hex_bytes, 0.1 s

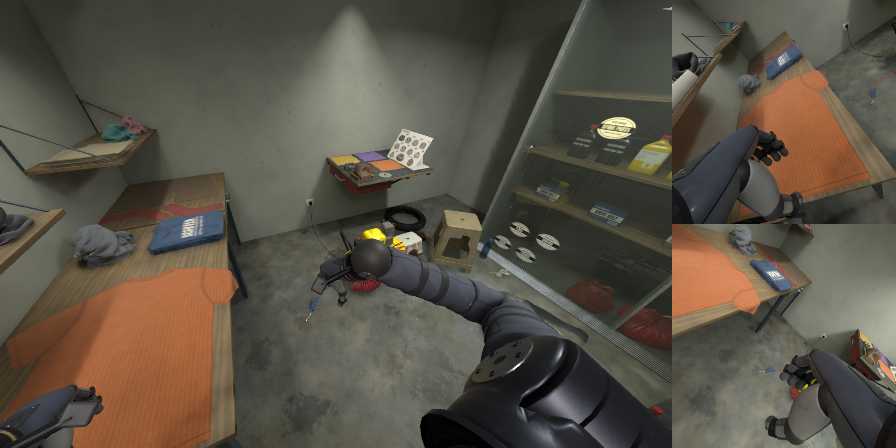R -7 480 381, 0 100 0, -56 0 83, 52, tips 15 13 124, 21 80 125, 4 81 125, -12 81 122, -27 83 109. L -402 482 109, 0 100 0, 57 0 -83, 52, tips 15 -13 124, 21 -80 125, 4 -81 125, -12 -81 122, -28 -83 109. Base. Head -34 34. Camera 1544, 0 57 82, 100 0 0

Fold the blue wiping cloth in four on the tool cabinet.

8008048028008008007398008008008008008008008008008008008008008008007FD8017FC80080080073780080080080080080080080080080080080080080080080180088C800800
